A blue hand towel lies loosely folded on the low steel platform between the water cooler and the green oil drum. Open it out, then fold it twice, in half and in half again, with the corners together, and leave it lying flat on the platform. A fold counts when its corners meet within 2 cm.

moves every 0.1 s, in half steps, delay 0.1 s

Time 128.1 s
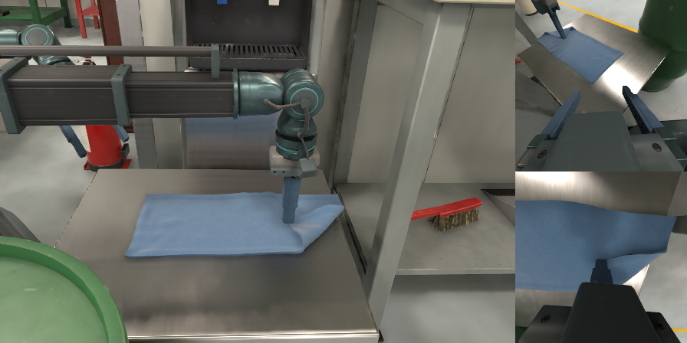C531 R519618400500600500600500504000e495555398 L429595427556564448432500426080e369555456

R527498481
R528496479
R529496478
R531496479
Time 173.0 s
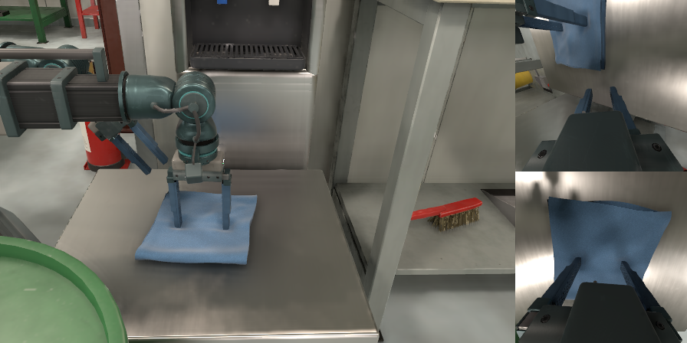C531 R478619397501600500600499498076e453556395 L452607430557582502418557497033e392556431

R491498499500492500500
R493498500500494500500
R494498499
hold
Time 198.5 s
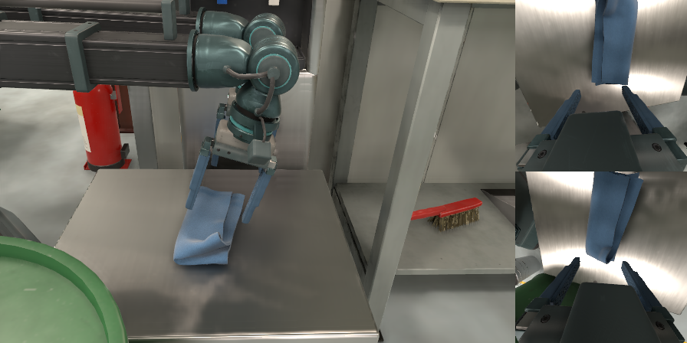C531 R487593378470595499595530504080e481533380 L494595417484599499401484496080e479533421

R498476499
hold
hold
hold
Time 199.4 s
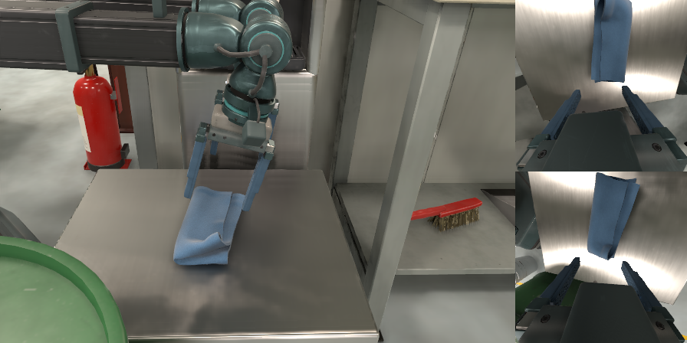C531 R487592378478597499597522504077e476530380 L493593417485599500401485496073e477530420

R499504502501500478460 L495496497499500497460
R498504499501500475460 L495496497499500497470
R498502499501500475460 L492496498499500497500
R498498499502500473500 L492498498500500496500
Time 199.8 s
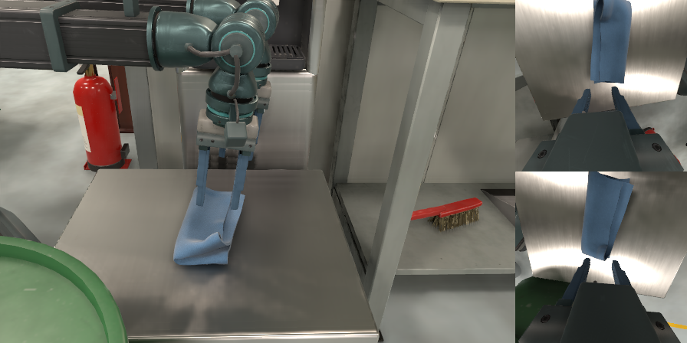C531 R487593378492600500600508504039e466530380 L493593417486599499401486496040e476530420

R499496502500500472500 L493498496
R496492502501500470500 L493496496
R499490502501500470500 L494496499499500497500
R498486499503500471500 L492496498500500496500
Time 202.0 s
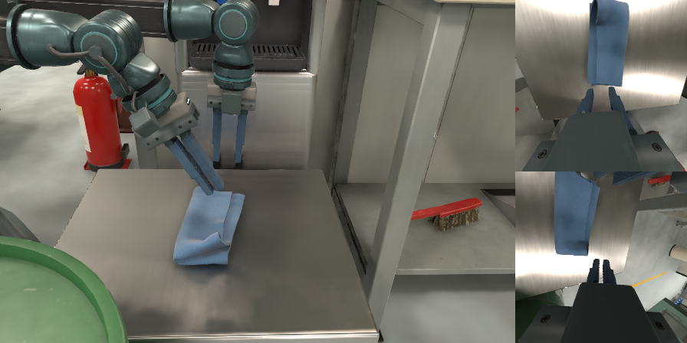C531 R487587378550587502587450504006e431534379 L489595415493600499400493496028e468534419

R500554500e507546500 L500556500e498546499
R497554501e505546499 L499556502e498546499
R497552501e503546499 L497556501e498546499
R497548501500500496500e500546500 L497552501e498546499
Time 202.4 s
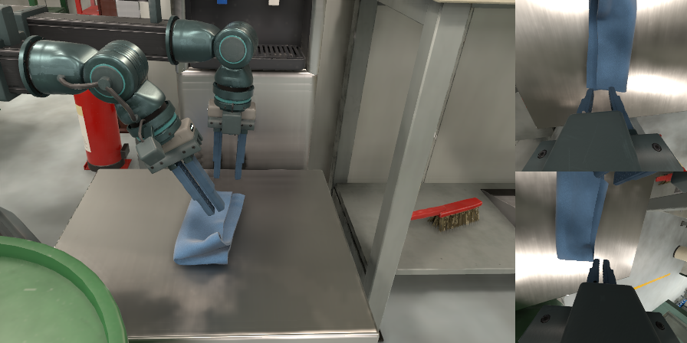C531 R487599378548587502587451504006e432544379 L489607415493600500400493496028e468544419

R500540500e496546500 L498544499e501546498
R500524500e494532499 L500528500e504532498
hold
hold
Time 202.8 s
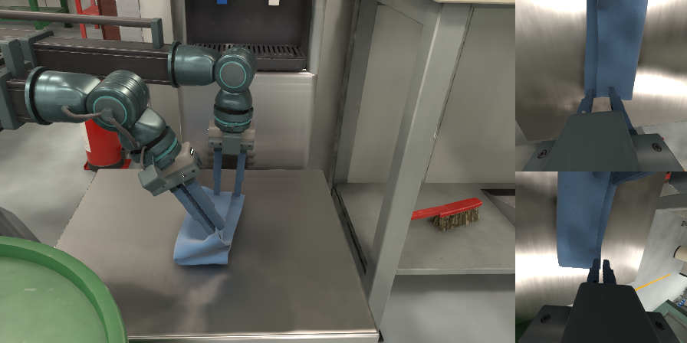C531 R487605378550586502586450504006e431551379 L489613415493600500400493496028e468551419

hold
hold
R498498499 L498498499
R498506499e500510500 L498506499e499510497
R499514502e500518500 L500514500e499518497
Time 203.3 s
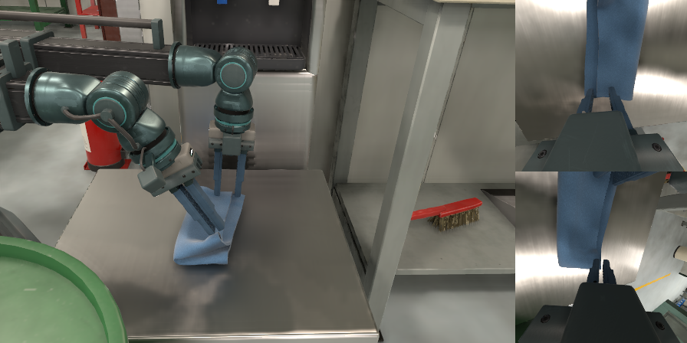C531 R487605378550586502586450504006e431551379 L489613415493600499400493496028e468551419

R499516502e500518500 L499516502e500518500
hold
hold
hold
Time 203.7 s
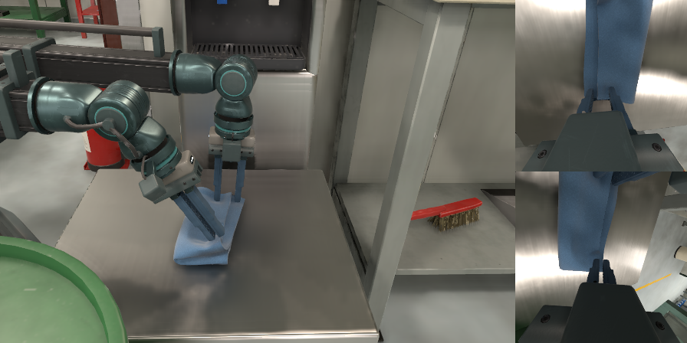C531 R487608378550586502586450504006e431553379 L489616415493600499400493496028e468553419

hold
R501500498501500503500
R504502498500500504500
R505504499500500507500
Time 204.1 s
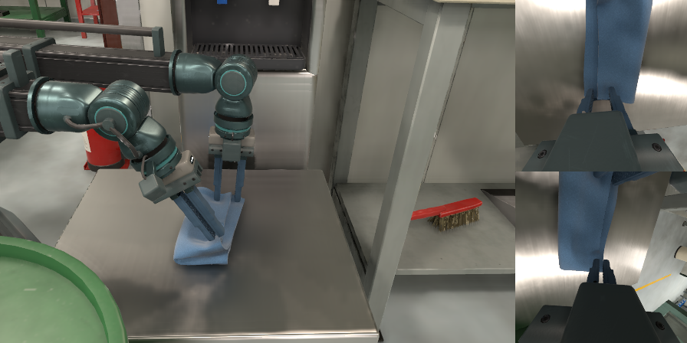C531 R488609378549587502587451503006e432553379 L489616415493600499400493496028e468553419

R505506499499500509500
R505508499498500511500
R505508499500500512500
R505508499500500512500
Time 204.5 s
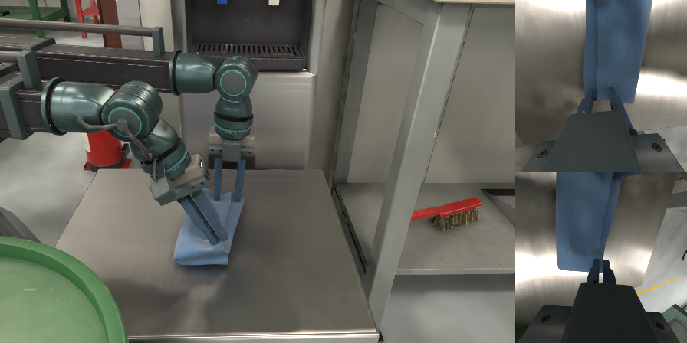C531 R489611378543590502590457504006e438553379 L489616415493600499400493496028e468553419

R506506497500500512500
R505508499499500513500
R505508499498500515500
R505508499498500515500
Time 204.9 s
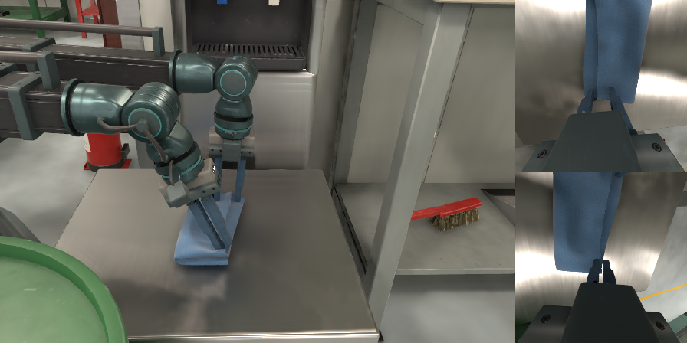C531 R490613377534594502594466504006e445553379 L489616415493600499400493496028e468553419

R503506499500500516500
R502506501499500518500
R500506500499500518500
R498504499499500518500
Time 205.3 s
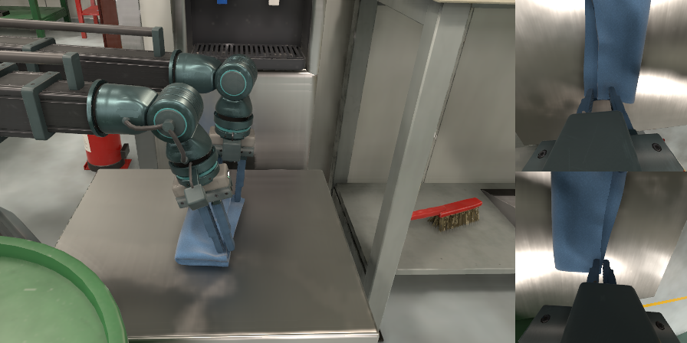C531 R491615377523597501597477504006e453553379 L489616415493600499400493496028e468553419

R498504499501500519500
R500502500500500521497
R500500500498500520500
R498498499499500518500
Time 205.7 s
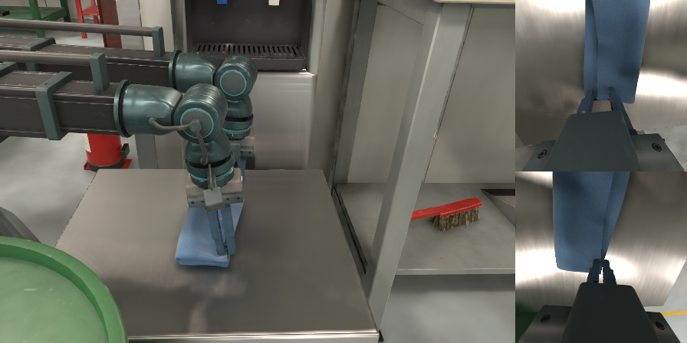C531 R491616377509600501600491504006e462553379 L489616415493600499400493496028e468553419

R498498499499500513507
R500496500499500509500
hold
hold
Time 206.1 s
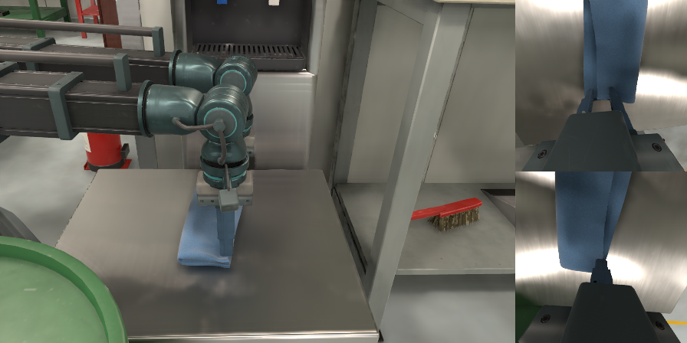C531 R491617377500600500600500504004e466553379 L489616415493600499400493496028e468553419

R497496501
hold
hold
hold
L500496500501500498497
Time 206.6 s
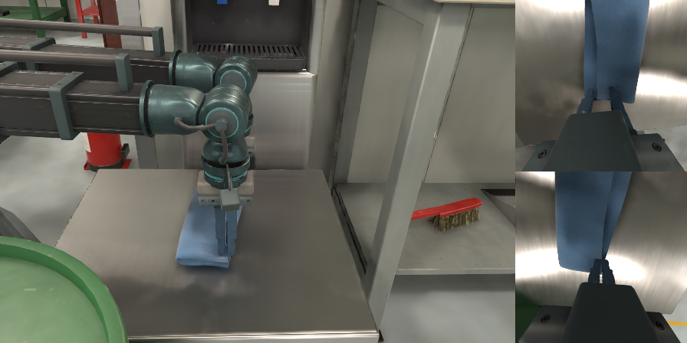C531 R491617377500600500600500504004e466553379 L489616415493600499400493496028e468553419

hold
hold
hold
L498496499500500500497
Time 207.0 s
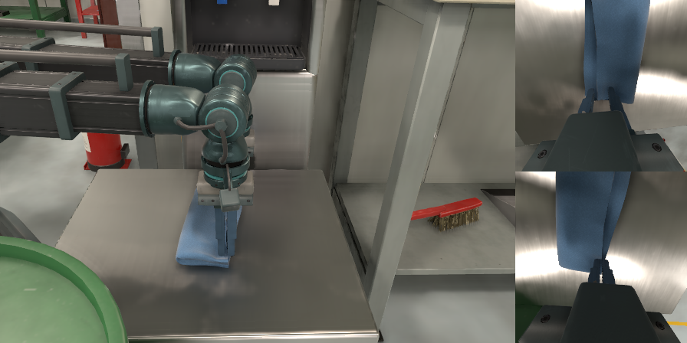C531 R491617377500600500600500504004e466553379 L489616415493600500400493496022e468553419

hold
hold
hold
L500496500500500500497
hold
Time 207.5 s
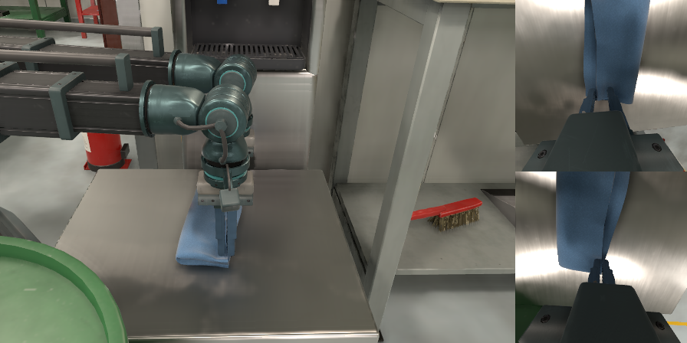C531 R491617377500600500600500504004e466553379 L489616415493600500400493496020e468553419

hold
hold
L497496501500500500497
hold
L500496500500500500497
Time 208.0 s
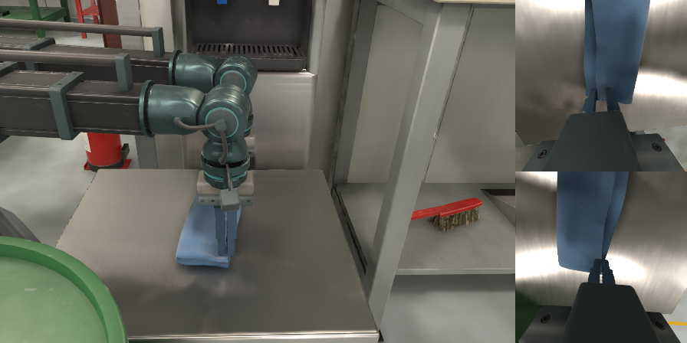C531 R491617377500600500600500504004e466553379 L489616415493600500400493496017e468553419

L500496500
L500496500500500500497
hold
hold
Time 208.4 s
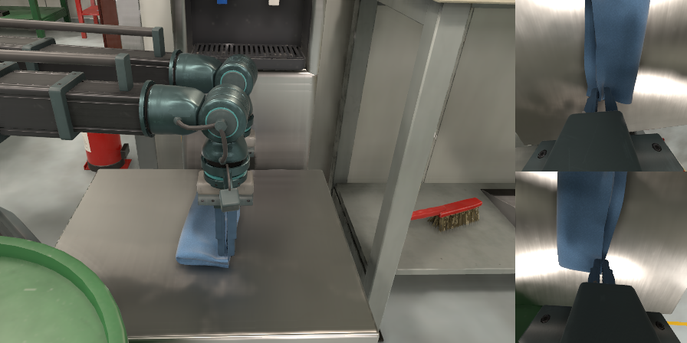C531 R491617377500600500600500504004e466553379 L489616415493600500400493496012e469553419

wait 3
L497496501501500503500
L497496501499500506500
L500494500498500511500
L500494500500500512500
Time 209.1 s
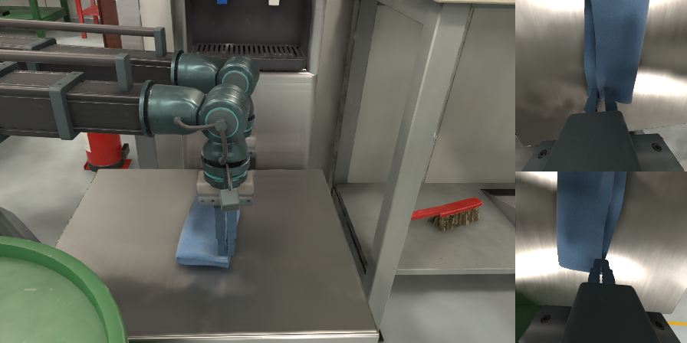C531 R491617377500600500600500504004e466553379 L489616415490599499401490496011e471553419

L499492502500500512500
L497492501499500509500
L499492502499500509500
L498492499500500507500
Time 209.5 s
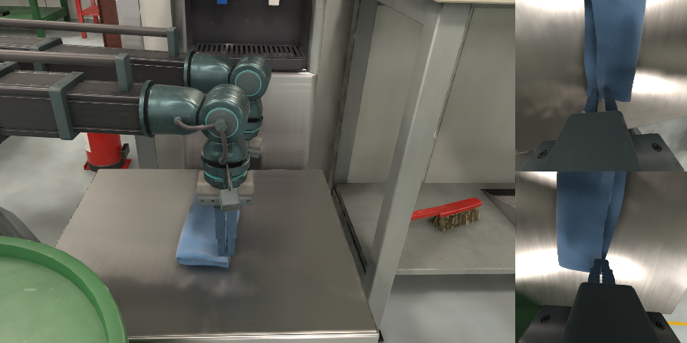C531 R491617377500600500600500504004e466553379 L489615415482598499402482496011e476553419

L500494500499500506500
L497494501500500504500
L499494502
hold
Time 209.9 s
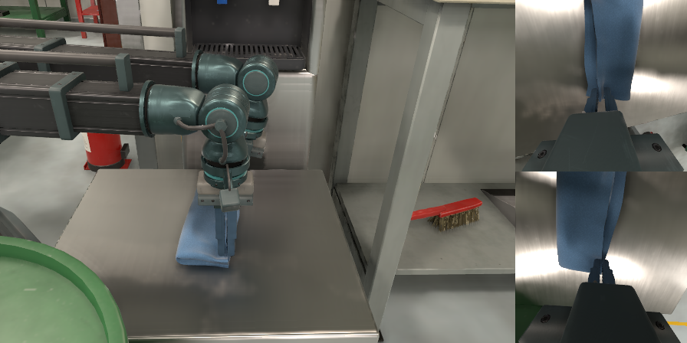C531 R491617377500600500600500504004e466553379 L489615415478597499403478496011e478553419

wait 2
L500496500500500500497
L500496500500500500507
hold
L497496501
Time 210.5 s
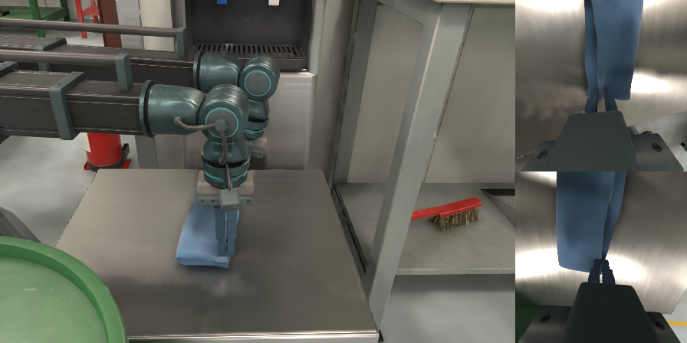C531 R491617377500600500600500504004e466553379 L489615415477597499403477496011e478553419

hold
L500496500500500500497
L500496500
hold
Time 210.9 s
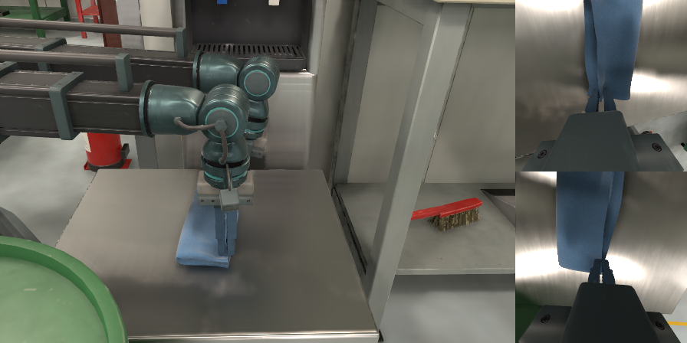C531 R491617377500600500600500504004e466553379 L489615415477597499403477496008e478553419

hold
hold
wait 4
L498496499496500500500
L498496499491500499500
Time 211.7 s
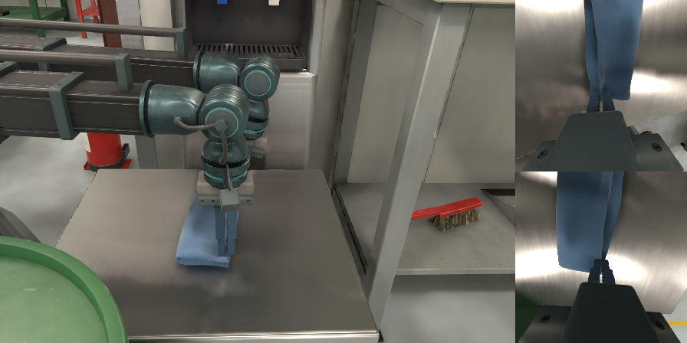C531 R491617377500600500600500504004e466553379 L489615415477597499403477496005e478553419

L499496502487498499500
L499494502485498498500
L499494502485498498500
L498492503485498498500
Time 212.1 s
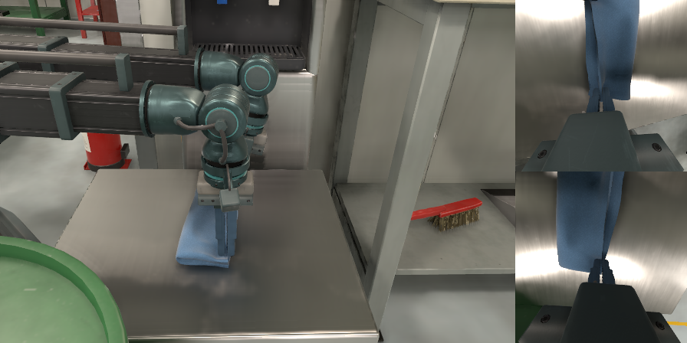C531 R491617377500600500600500504004e466553379 L489614415478597488403478497005e477553425

L497492505487498499500
L496492507488500500500
L496492507491500499500
L495492509491498499500
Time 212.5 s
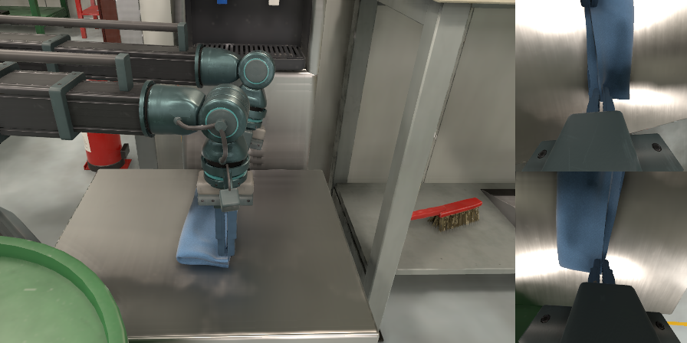C531 R491617377500600500600500504004e466553379 L488614416478596480403478499005e477553431

L495494509
L497494510497500501500
L496496507
hold
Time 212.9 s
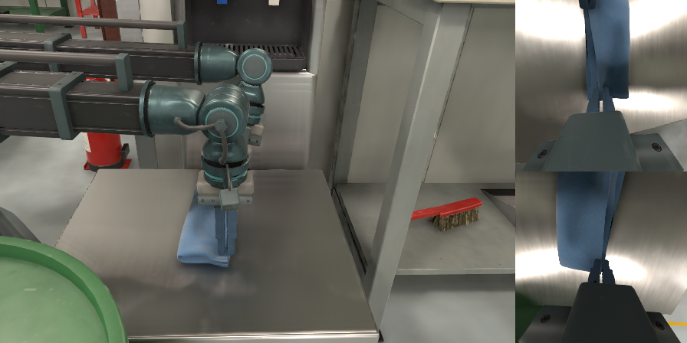C531 R491617377500600500600500504004e466553379 L488613418478595477403477499005e476553434

L497496505
hold
hold
hold
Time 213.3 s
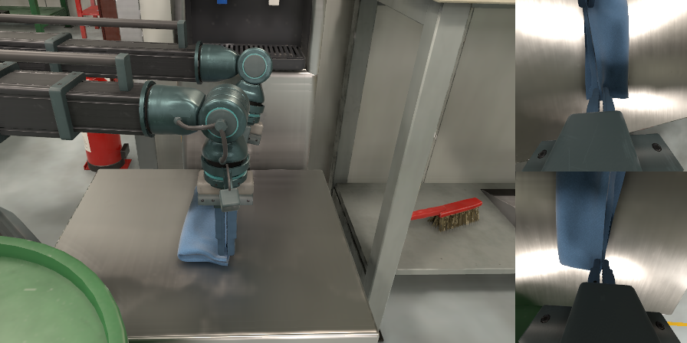C531 R491617377500600500600500504004e466553379 L488613418478595477403477499005e476553434

R499496497500500488500
R501494498500500479500
R499492497501500475500
R501490498501500475500
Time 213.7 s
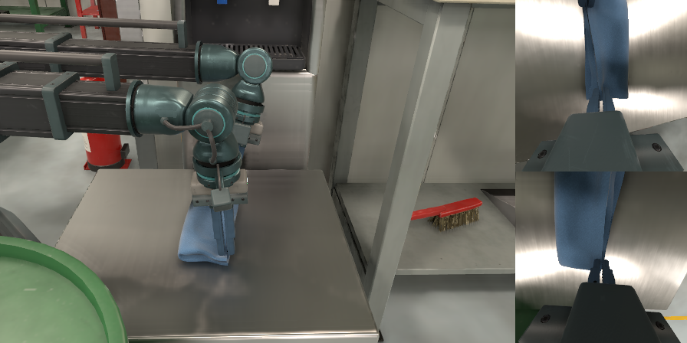C531 R491616377513599501599487504004e459553379 L488613418478595477403477499005e476553434

R499488497500500477500
R498488499500500479500
R498486499499500481500
R497486501501500482500
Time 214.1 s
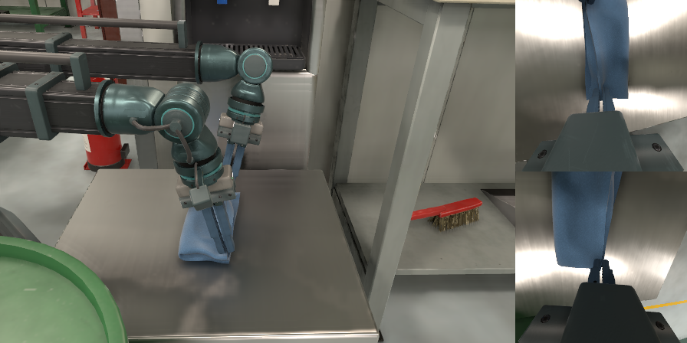C531 R491615377526597501597474504004e450553379 L488613418478595477403477499005e476553434

R497486501500500484500
R500486500500500484500
R500486500501500487500
R497486501501500487500
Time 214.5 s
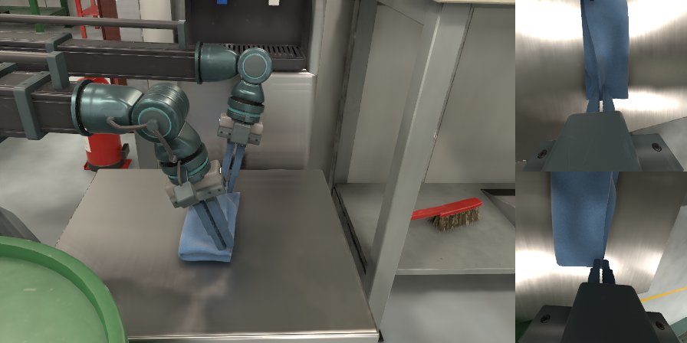C531 R491612377536593502593464504004e443553378 L488613418478595477403477499005e476553434

R497486501501500487500
R498486499501500487500
R501484498500500488500
R500484500500500488500
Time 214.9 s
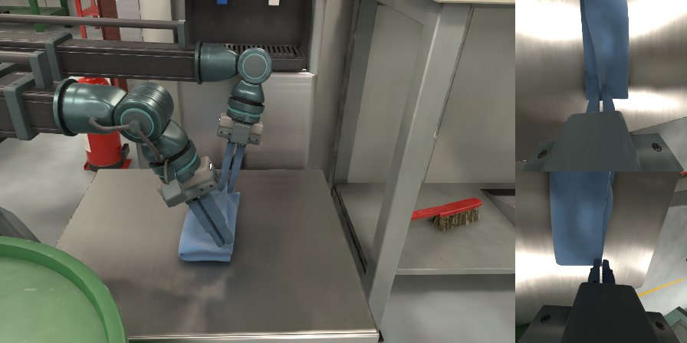C531 R491610377544590502590456504004e438553378 L488613418478595477403477499005e476553434

R499484502500500488500
R497486501502500489500
R497488501501500491500
R498490499
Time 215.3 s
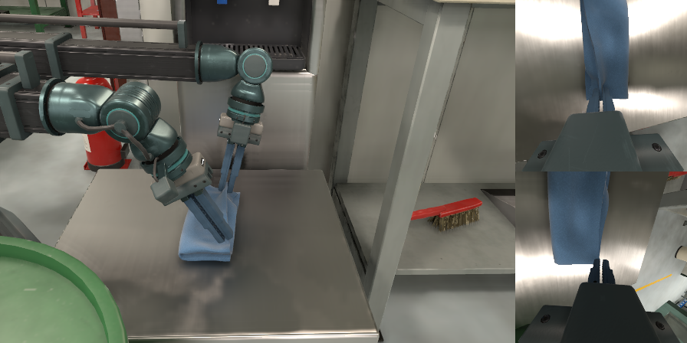C531 R491608377551586502586449503004e434553378 L488613418478595477403477499005e476553434

R500492500499500497500
hold
hold
hold
L498500499503500495490
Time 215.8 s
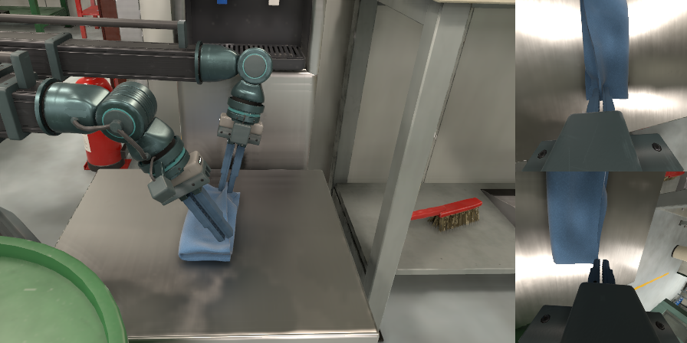C531 R491608377552586502585448503004e434553378 L488613418478595477403478499005e476553434

L498502499505500491514
L499502497503500490507
L501500498502498489517
L500500500500498488500
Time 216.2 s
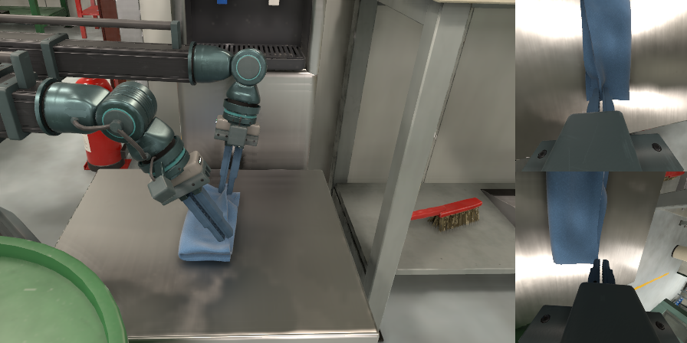C531 R491608377552586502586448503004e434553378 L488614418484597479401483498004e472553432

L499500502499498486526
L499498502496498484500
L497496501493498480500
L498494499493498480500
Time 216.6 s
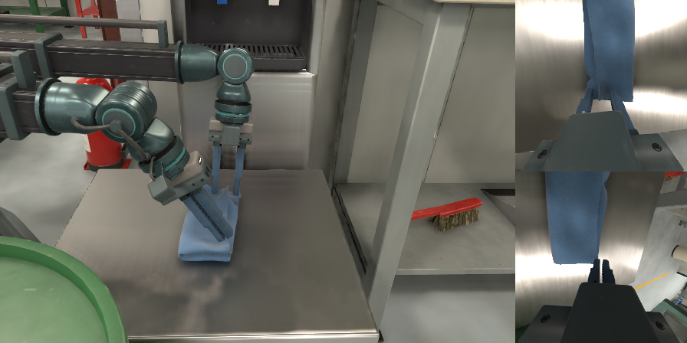C531 R491608377552586502586448503004e434553378 L488614418496597476400495497030e465553434

L498494499496498479500
L500494500498498480500
L500494500500498479500
L500494500501498487500
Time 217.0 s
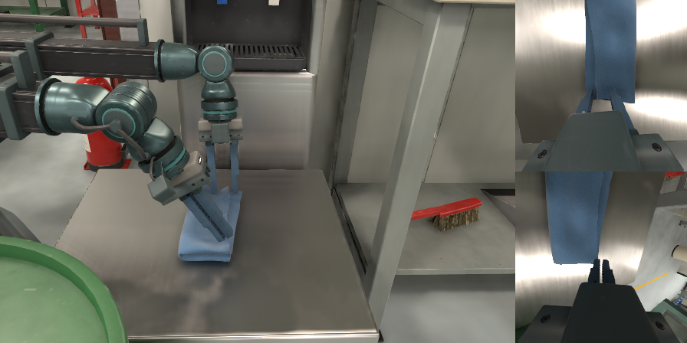C531 R491608377552586502586448503004e434553378 L488614418510596475401509495030e456553435

hold
hold
L501500498507500500500
L499504497514498499500
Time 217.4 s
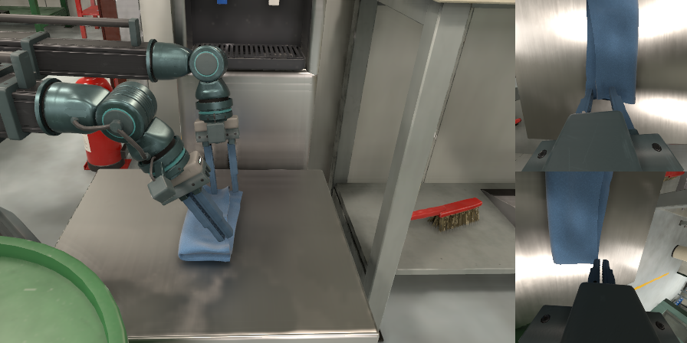C531 R491608377552586502586448503004e434553378 L488614418512596476401511495030e455553434

L499504497519498499500
L498502499517498498500
L498502499516500500500
L497500501513500501500
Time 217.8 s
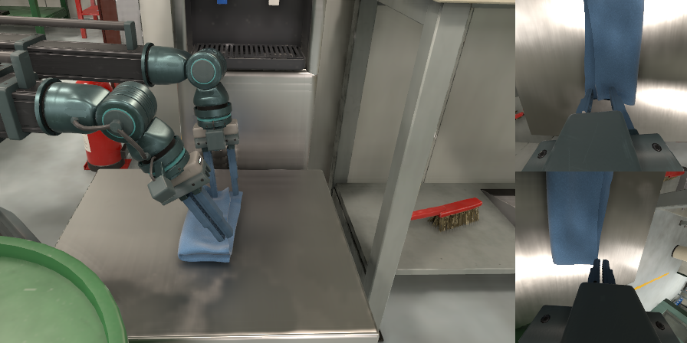C531 R491608377552586502586448503004e434553378 L488615417513599490401512496030e455553427

hold
hold
hold
L500496500500500500497
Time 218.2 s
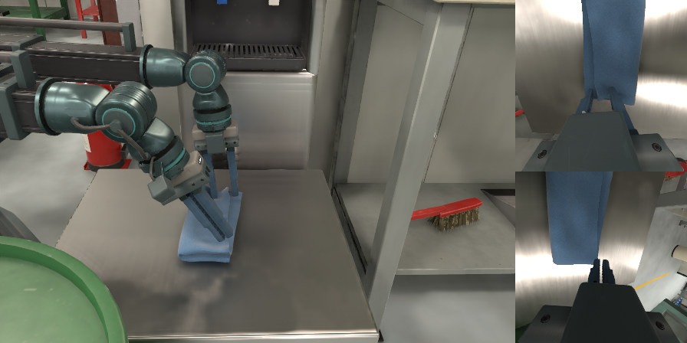C531 R491608377552586502586448503004e434553378 L488616417512599492401512496030e455553425

hold
hold
L500496500500500500497
hold
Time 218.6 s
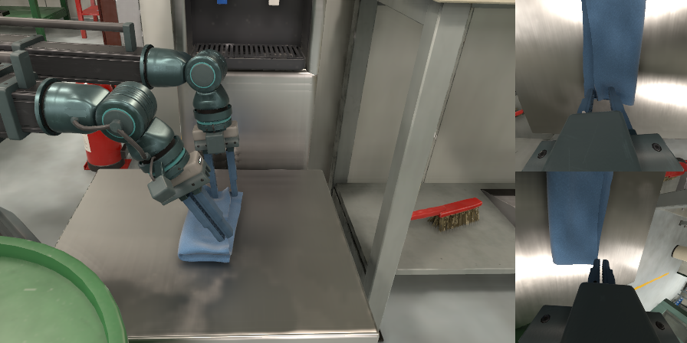C531 R491608377552586502586448503004e434553378 L488616418512599492401512496024e455553425

hold
L498496499501500498497
hold
hold
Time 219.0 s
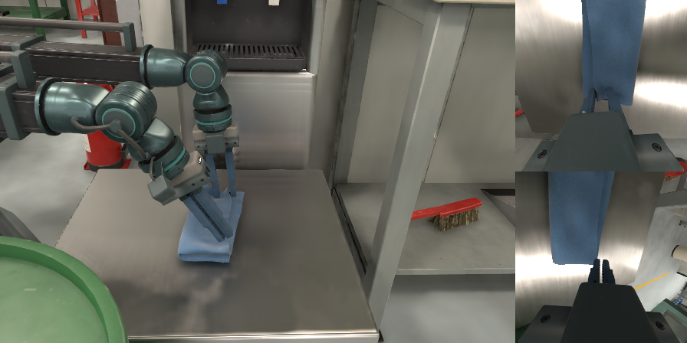C531 R491608377552586502586448503004e434553378 L488616417513599492401512496021e455553425

hold
L500496500500500500497
hold
hold
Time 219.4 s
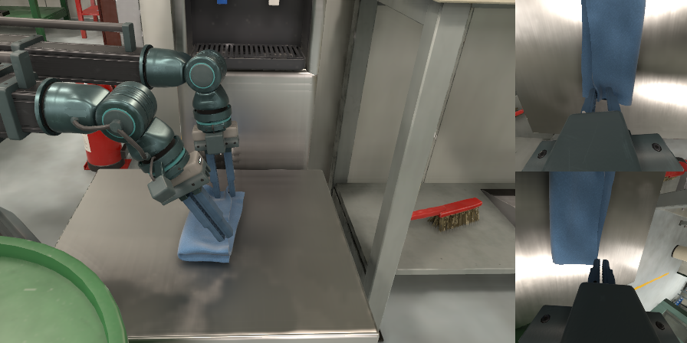C531 R491608377552586502586448503004e434553378 L488616417512599492401512496018e455553425

hold
L499496502498500499497
hold
L500496500500500500497
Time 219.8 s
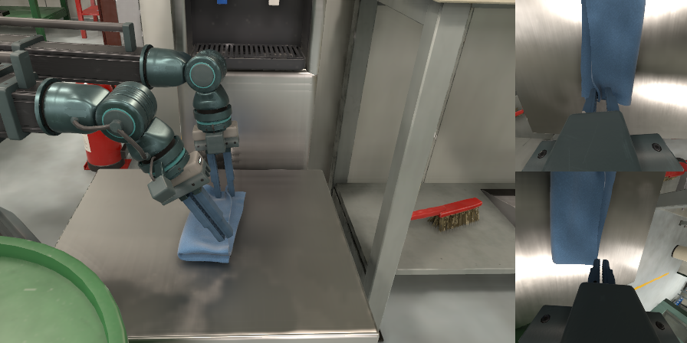C531 R491608377552586502586448503004e434553378 L488616418513599492401512496012e455553426

hold
L498496499
hold
hold
hold
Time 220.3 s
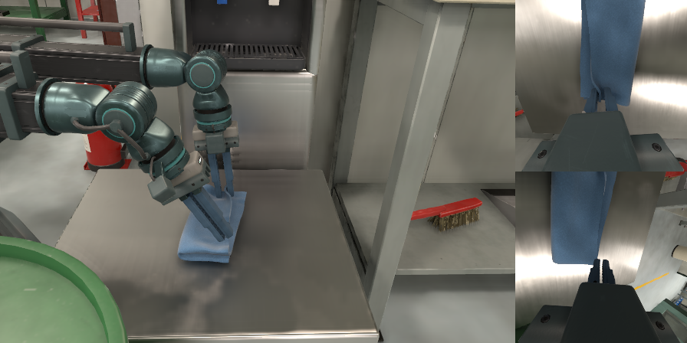C531 R491608377552586502586448503004e434553378 L488616417512599492401512496012e455553425

L500496500500500500497
hold
hold
hold
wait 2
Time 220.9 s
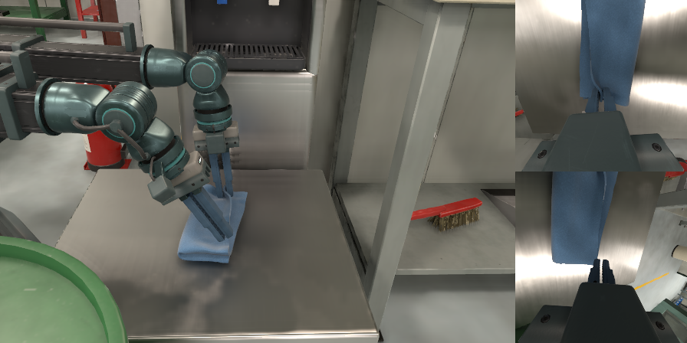C531 R491608377552586502586448503004e434553378 L488616417512599492401512496008e455553425

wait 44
L498496499500500500497
hold
hold
hold
hold
L499496502
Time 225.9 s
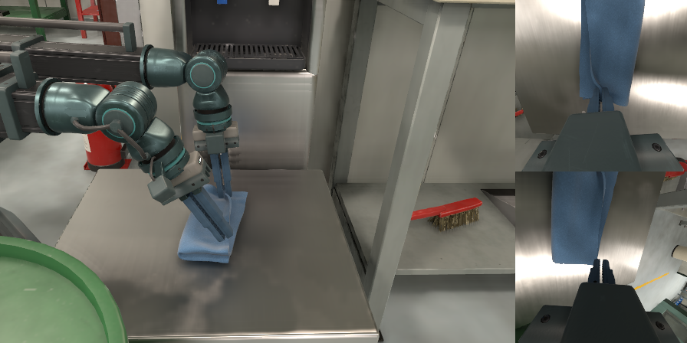C531 R491608377552586502586448503004e434553378 L488616417512599492401512496004e455553425

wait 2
L500496500497500498500
L500494500489500498500
L499492502482500499500
L499490502482502499500
